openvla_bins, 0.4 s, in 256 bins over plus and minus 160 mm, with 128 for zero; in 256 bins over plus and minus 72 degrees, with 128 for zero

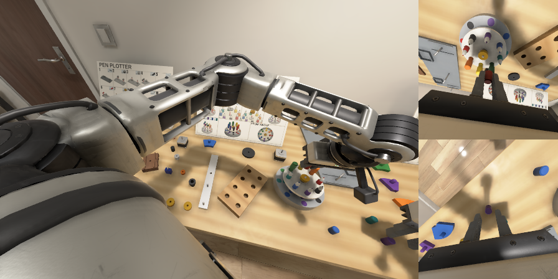R 500 255 360, 1 71 71, -80 -42 43, 31. L 297 75 416, 7 37 93, -98 -13 12, 16. Base. Head 40 45. Camera 1269, 0 -71 -71

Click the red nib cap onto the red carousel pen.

128 128 128 128 128 128 72 171 147 129 129 135 135 0 128 128 128 128 128
